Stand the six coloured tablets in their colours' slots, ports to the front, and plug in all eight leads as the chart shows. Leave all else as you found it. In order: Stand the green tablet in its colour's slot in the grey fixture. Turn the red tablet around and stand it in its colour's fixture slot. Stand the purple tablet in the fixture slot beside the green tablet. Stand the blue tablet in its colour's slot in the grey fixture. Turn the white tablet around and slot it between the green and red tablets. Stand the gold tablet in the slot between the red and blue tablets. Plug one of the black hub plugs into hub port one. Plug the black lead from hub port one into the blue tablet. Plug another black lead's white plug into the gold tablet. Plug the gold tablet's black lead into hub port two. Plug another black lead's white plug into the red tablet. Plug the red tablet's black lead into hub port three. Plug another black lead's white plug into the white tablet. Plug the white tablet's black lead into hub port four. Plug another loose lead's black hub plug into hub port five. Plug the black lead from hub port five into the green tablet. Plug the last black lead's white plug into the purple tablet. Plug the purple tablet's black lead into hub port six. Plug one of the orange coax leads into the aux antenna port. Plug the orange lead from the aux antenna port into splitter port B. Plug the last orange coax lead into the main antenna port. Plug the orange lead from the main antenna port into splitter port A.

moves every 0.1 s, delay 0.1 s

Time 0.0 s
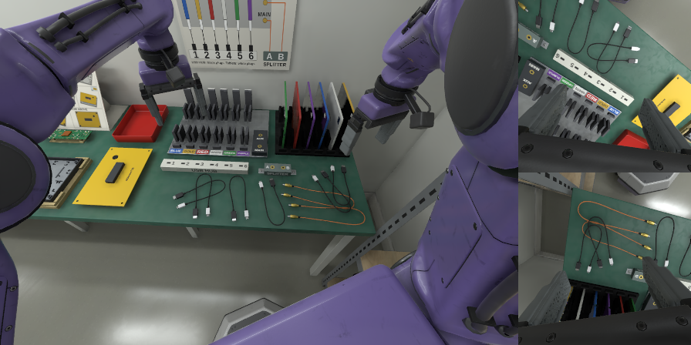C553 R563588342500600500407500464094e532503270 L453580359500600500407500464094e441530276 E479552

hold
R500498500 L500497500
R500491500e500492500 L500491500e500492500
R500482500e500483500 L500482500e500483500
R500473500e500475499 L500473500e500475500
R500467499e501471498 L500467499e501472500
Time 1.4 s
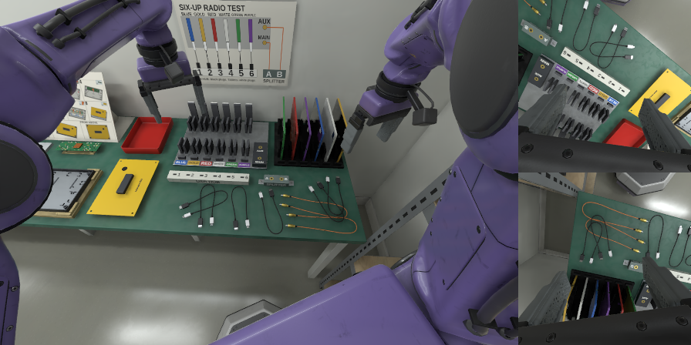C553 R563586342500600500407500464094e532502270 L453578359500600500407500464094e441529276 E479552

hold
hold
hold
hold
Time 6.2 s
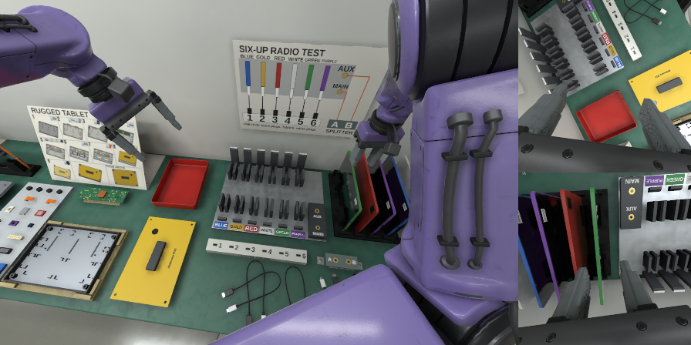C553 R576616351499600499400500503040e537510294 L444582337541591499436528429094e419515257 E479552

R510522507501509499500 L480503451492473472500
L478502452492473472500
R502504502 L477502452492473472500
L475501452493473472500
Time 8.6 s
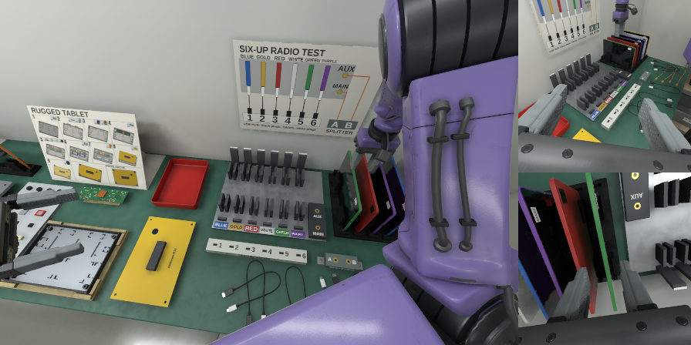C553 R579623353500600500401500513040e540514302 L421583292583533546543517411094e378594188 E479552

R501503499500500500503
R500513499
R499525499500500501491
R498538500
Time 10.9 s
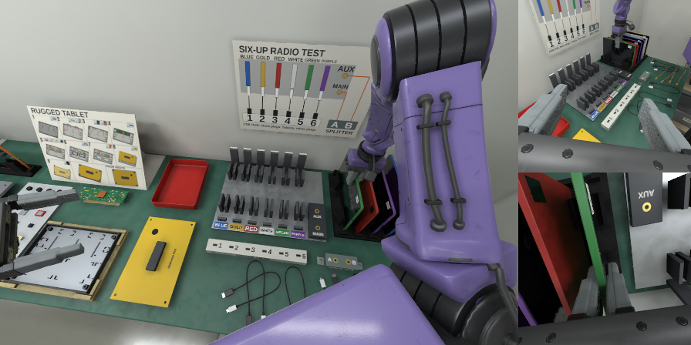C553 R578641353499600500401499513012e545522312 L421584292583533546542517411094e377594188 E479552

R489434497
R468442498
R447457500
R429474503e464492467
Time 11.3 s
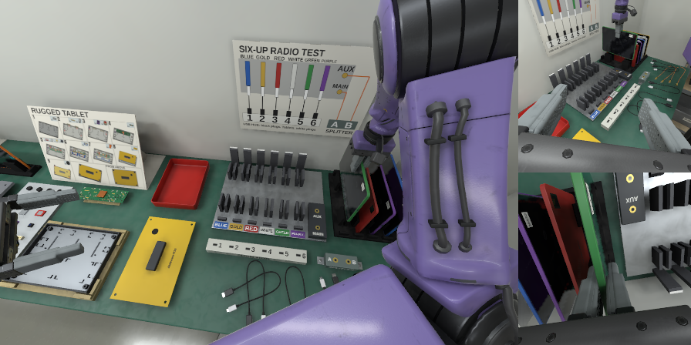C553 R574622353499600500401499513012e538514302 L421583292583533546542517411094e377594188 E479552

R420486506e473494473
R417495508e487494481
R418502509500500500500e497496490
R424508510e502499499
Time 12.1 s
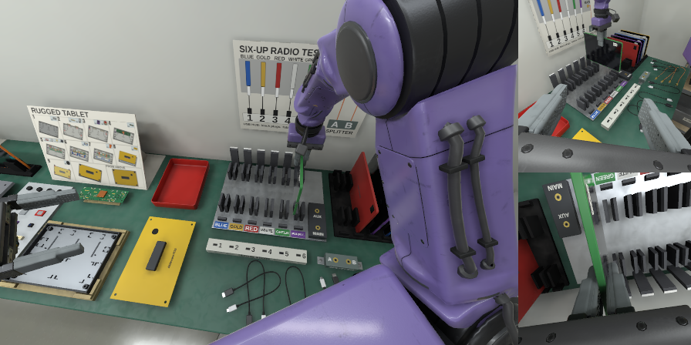C553 R531622357501600500401501513012e528512293 L421583292583533546543517411094e378594188 E479552

R486506501
hold
hold
hold
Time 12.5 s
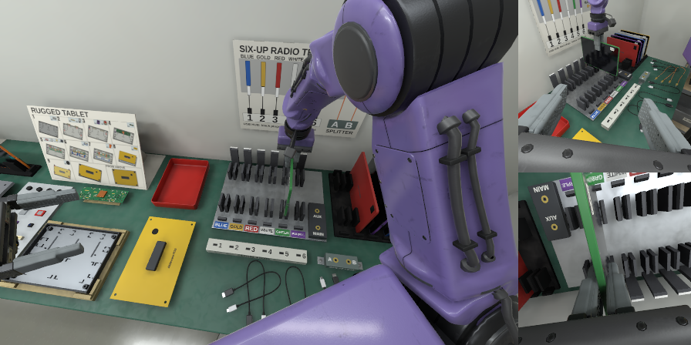C553 R526625358500600500401500513012e529514296 L421583292583533546542517411094e378594188 E479552

hold
R500509502
R501520505499500500500
R501533505
R501540504
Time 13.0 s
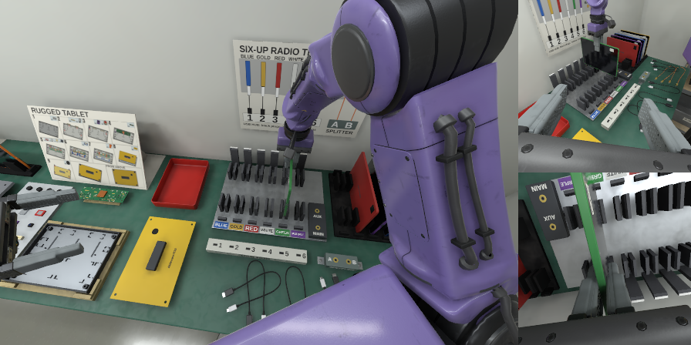C553 R526627359500600500401500513012e529515298 L421583292583533546542517411094e378594188 E479552

R501539502
R500534501
R500526500
R500520500
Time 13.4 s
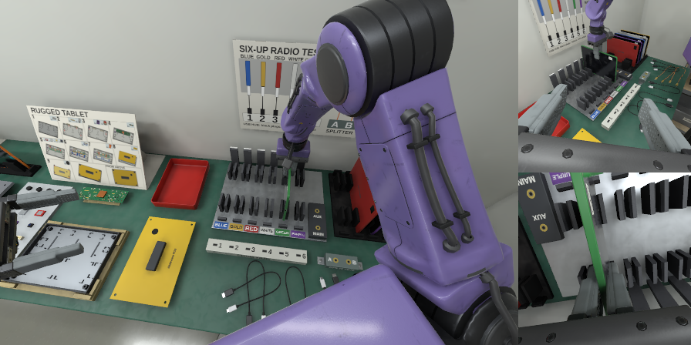C553 R526639360500600499401500513012e528521305 L421583292583533546543517411094e378594188 E479552

R501513500
hold
hold
hold
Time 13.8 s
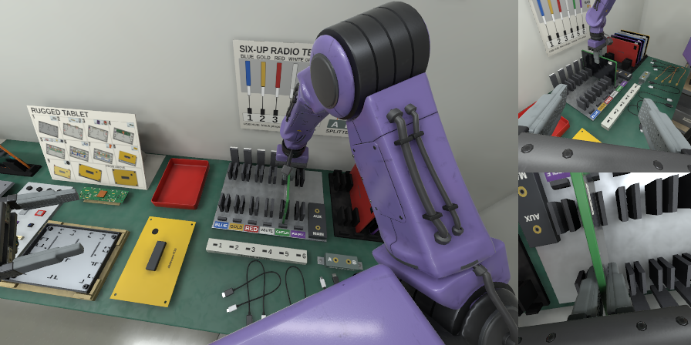C553 R526645360500600499401500513012e528524308 L421583292583533546543517411094e378594188 E479552

hold
R500499500500500500516
R500497500500500500522
R500494500
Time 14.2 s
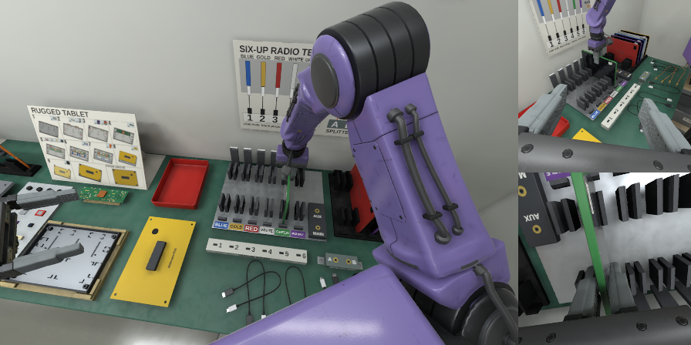C553 R526645360500600500401500513031e528524308 L421583292583533546542517411094e378594188 E479552

R500492500
hold
R500496500
hold
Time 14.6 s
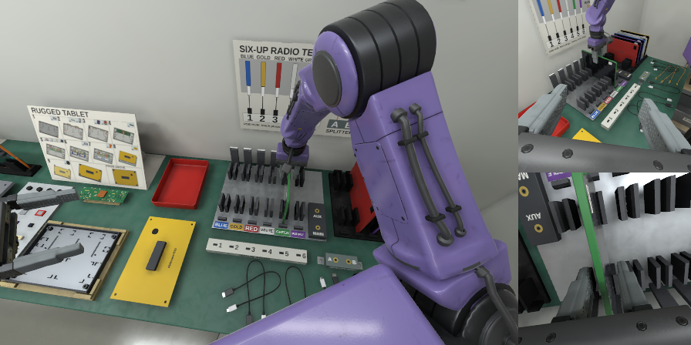C553 R526643360500600500401500513034e528523307 L421583292583533546542517411094e378594188 E479552

hold
hold
R500490500
R500479500
R501463500
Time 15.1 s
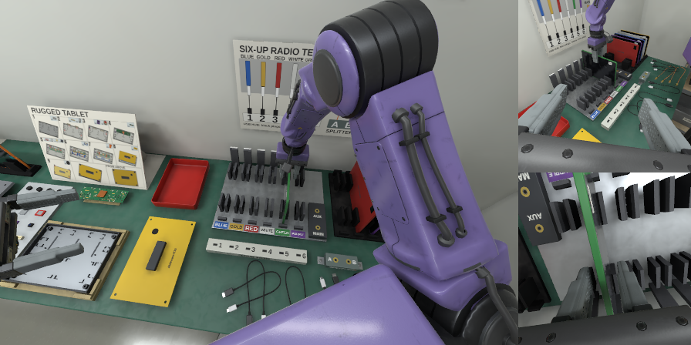C553 R526642360500600499401500513034e528523307 L421583292583533546542517411094e378594188 E479552

R504452500
R519448497
R537451495500500500505e520473475
R557465492e528477482
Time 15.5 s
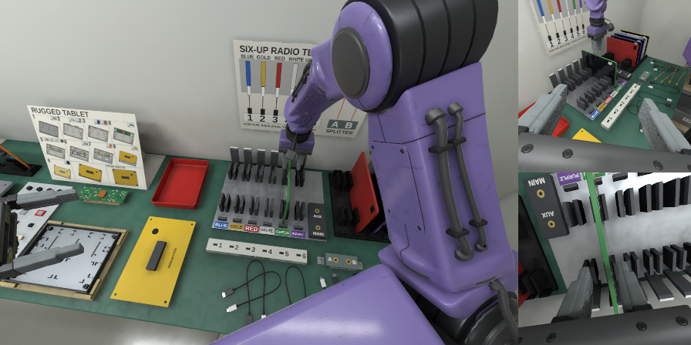C553 R529628360500600500401500513035e530516300 L421583292583533546542517411094e378594188 E479552

R570479491e533482490
R577492490
R578500490
R577504490
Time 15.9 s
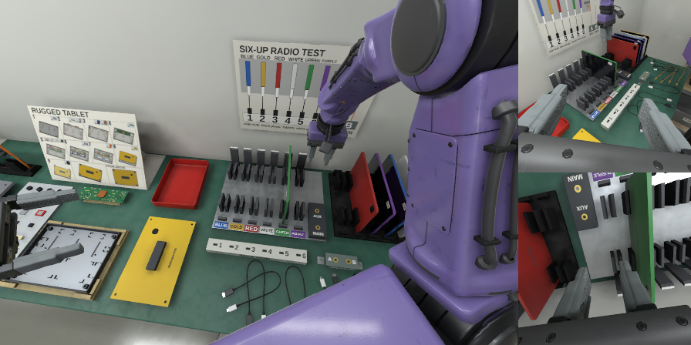C553 R549621358499600500401499513039e540510296 L421583292583533546542517411094e378594188 E479552

R576505489
R575505490
R572505490500500499504
R563505491
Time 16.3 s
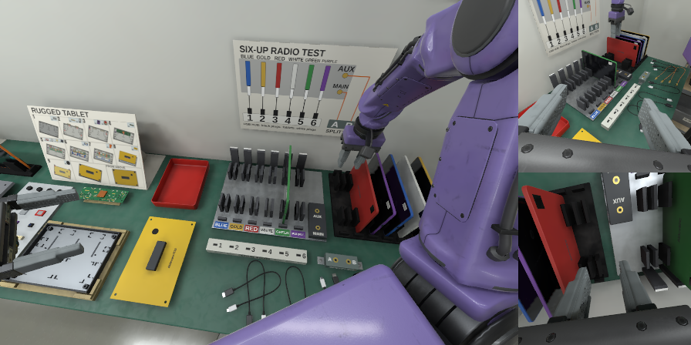C553 R572622354499600500401499513039e553508297 L421583292583533546542517411094e378594188 E479552

R552504493
R539502495500500499497
R527501497
R516500497
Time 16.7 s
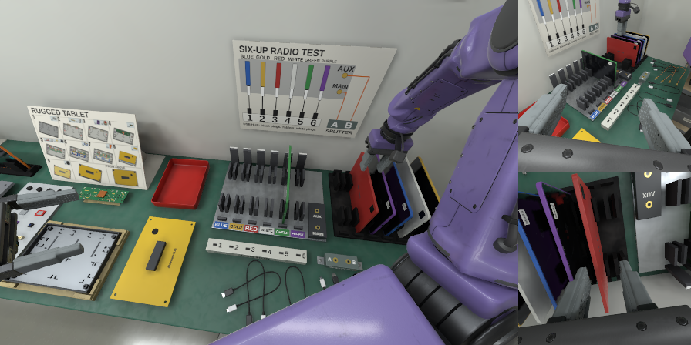C553 R587623352499600500401499513040e562509298 L421583292583533546542517411094e377594188 E479552

hold
hold
R501500500
hold
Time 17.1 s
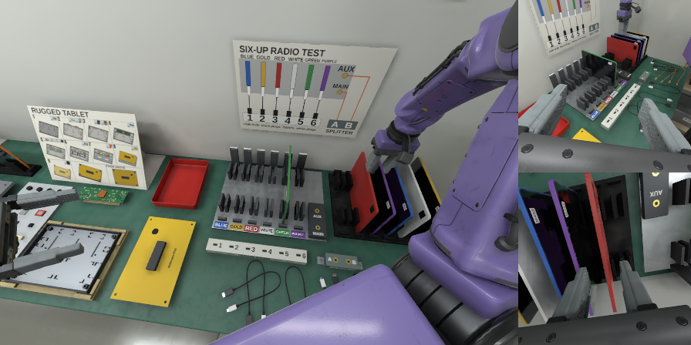C553 R591623352500600500401500513040e564509298 L421583292583533546542517411094e378594188 E479552

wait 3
R501511500500500500503
R501523500500500500494
R501537500
R501545500501500499490
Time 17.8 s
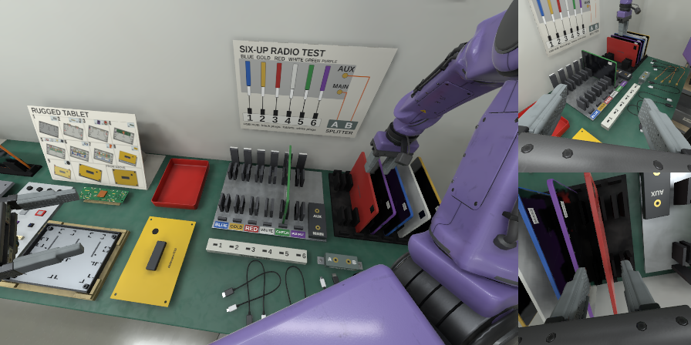C553 R591625352500600500401500513041e565510300 L421583292583533546542517411094e378594189 E479552

R500546500
R499541500
R499531499
R499522499
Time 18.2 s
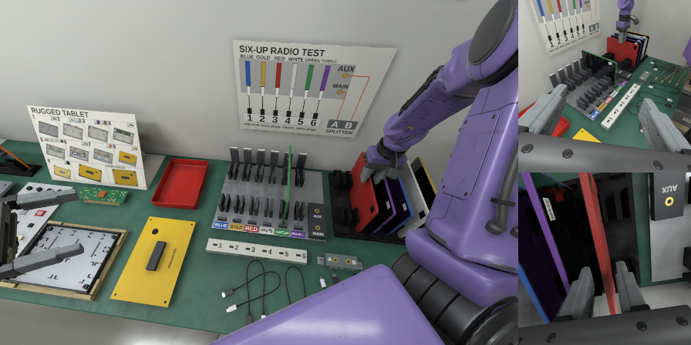C553 R591639352500600500401500513031e568517307 L421583292583533546543517411094e378594188 E479552

R500513499
hold
hold
R500500500500500500469
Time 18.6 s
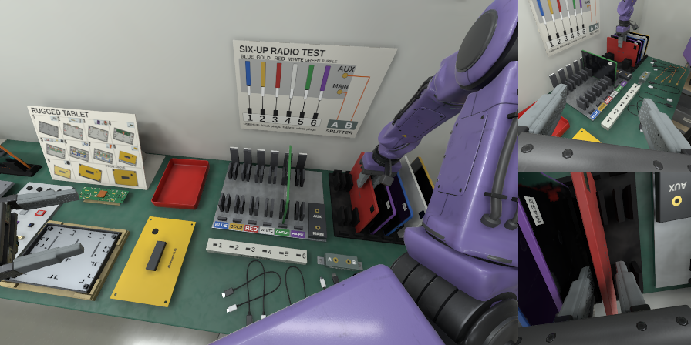C553 R591645352501600500401501513031e569520310 L421583292583533546543517411094e378594188 E479552

hold
hold
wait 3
R500492500
R500482500
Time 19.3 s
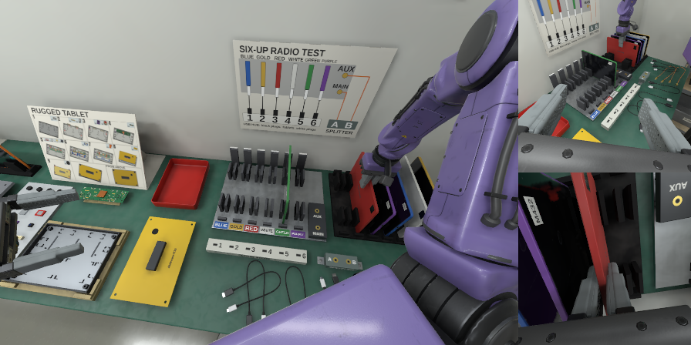C553 R591645352501600500401500513012e569520310 L421583292583533546542517411094e378594188 E479552

R500466500
R500452499
R499436498e483470466
R497426497500498500500e480468459
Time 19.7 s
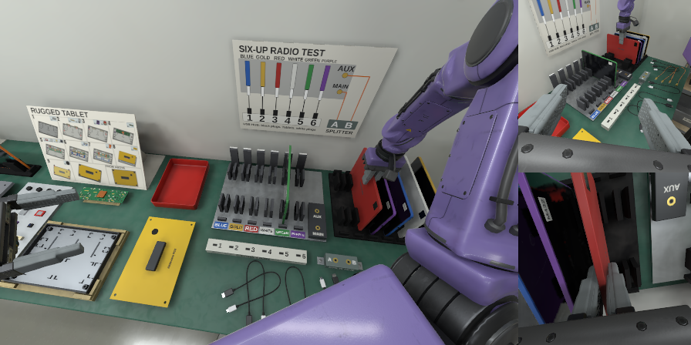C553 R590635351500600500401500513012e566513303 L421583292583533546542517411094e377594188 E479552

R494419498500494500500e479469455
R489418499500488500500e471474456
R479421500501478500500e462480460
R467428501501468500500e454486465
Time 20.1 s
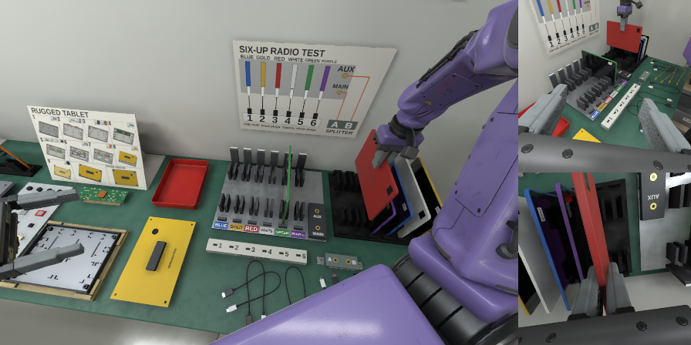C553 R589615351500600500400500508012e561506293 L421583292583533546542517411094e377594188 E479552

R456445500501458500500e449492473
R449464499500452500500e454497478
R445480498500449500500e467498480
R444491498500447500500e481498481
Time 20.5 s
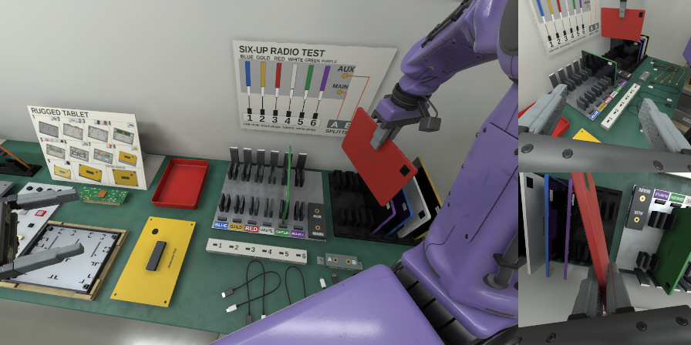C553 R578596351500600501404500471012e547503284 L421583292583533546542517411094e378594188 E479552

R444496498500447500500
R445498499500446500500
R445498500500446500500
R444498502500446500500
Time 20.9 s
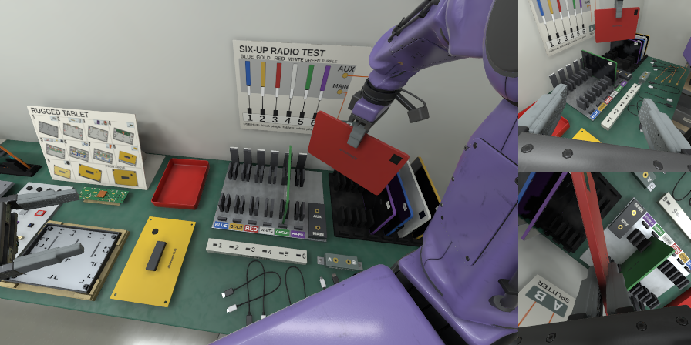C553 R561594351500600500435500424012e542502278 L421583292583533546542517411094e377594188 E479552

R444498504500447500500
R444498506500447500500e505500504
R445498507500447501500e505501509
R445498508500447501500
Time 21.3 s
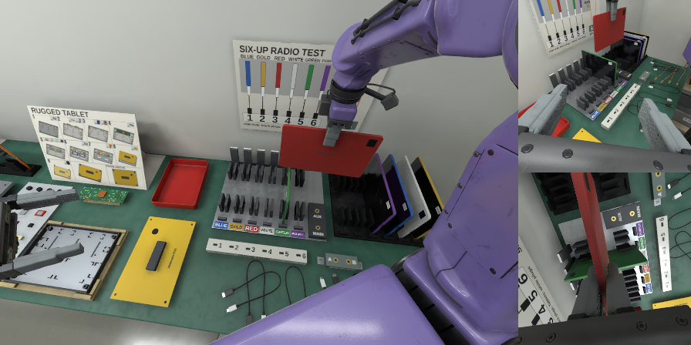C553 R544594352501600500487500401012e544501277 L421583292583533546542517411094e378594188 E479552

R445498510500447501500
R445498511500448501500
R446498511500448501500
R446499511500448501500
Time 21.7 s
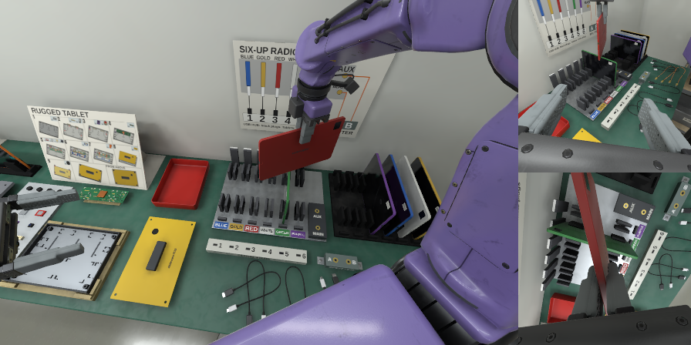C553 R528594355501600500542500409012e545502282 L421583292583533546543517411094e378594188 E479552

R446503512500447501500
R446512513500448501500
R450531512500452501500
R457550510500458501500
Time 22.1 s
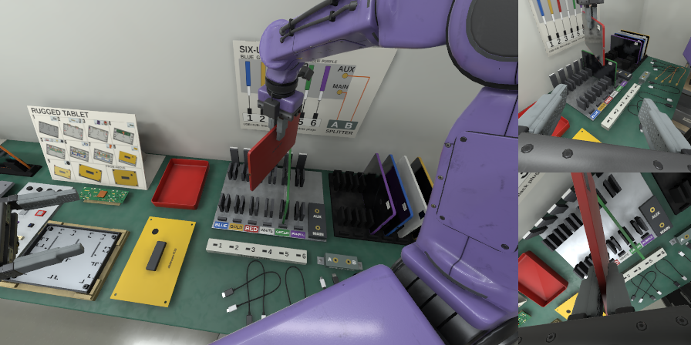C553 R511595359501600500584499447012e546506291 L421583292583533546543517411094e378594188 E479552

R468563506500469501500
R479567503500480501500
R489558501
R496546499500495500500
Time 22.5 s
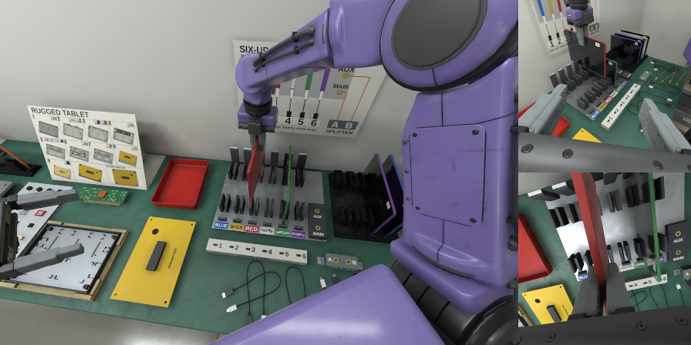C553 R499612362500600500598500483012e541514303 L421584292583533546543517411094e378594188 E479552

R499528499
R501514498
hold
hold
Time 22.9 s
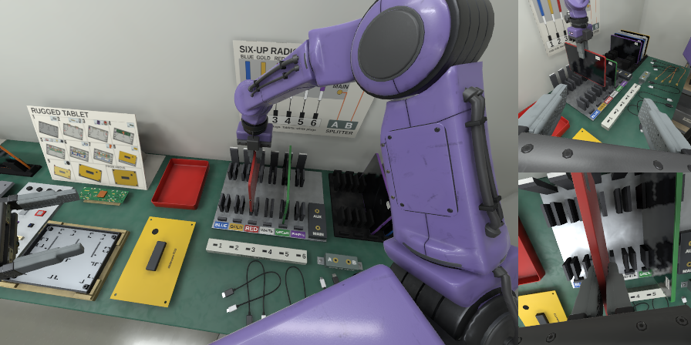C553 R498624362500600500599500487012e539519308 L421584292583533546543517411094e378594188 E479552

hold
hold
R502506502500501500500
R503514505501501500500
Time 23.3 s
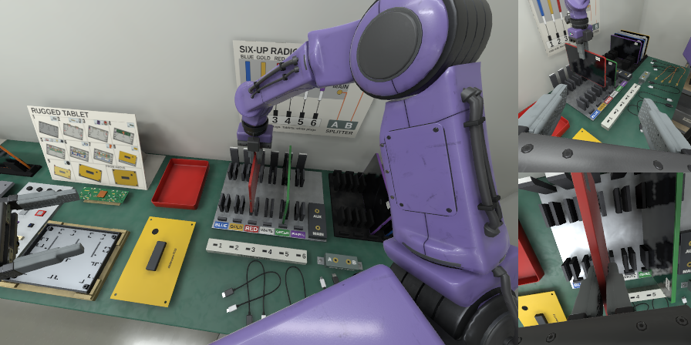C553 R498625362500600500599500487012e538519308 L421583292583533546542517411094e378594188 E479552

R504525506
R503531505
R502535503
R501534501e489519512
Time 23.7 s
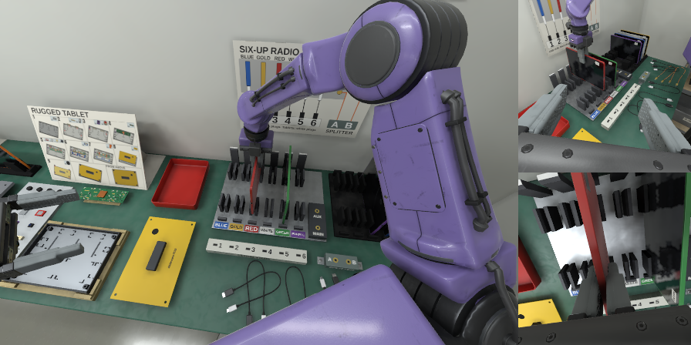C553 R499632364500600501599500486012e537522311 L421583292583533546543517411094e378594188 E479552

R501530500e489517510
R501524500
R501519500
R501515500
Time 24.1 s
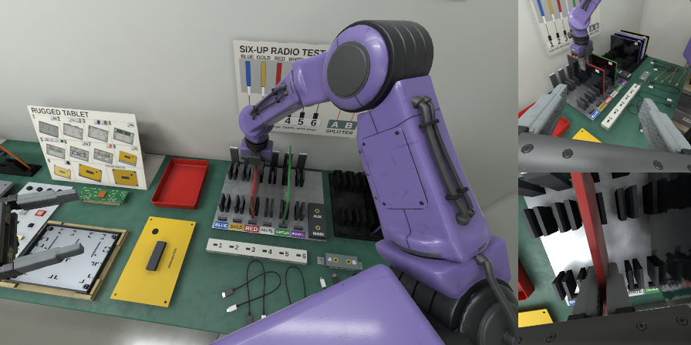C553 R499642364500600501599500487012e535528314 L421583292583533546543517411094e378594188 E479552

hold
R501504500
hold
hold
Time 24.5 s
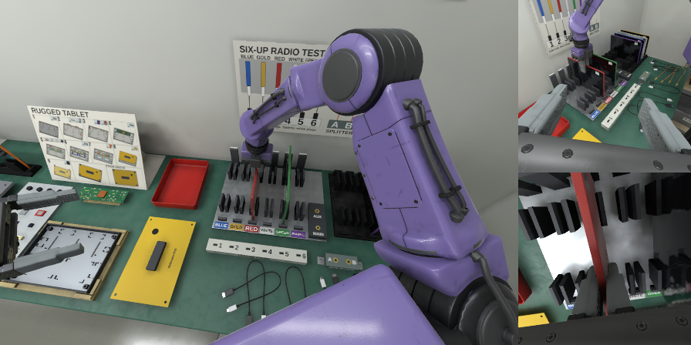C553 R499645364500600500599500487012e534530316 L421583292583533546542517411094e378594188 E479552

R501501499501501500516
R501499499501501499522
R501495500
R500492501
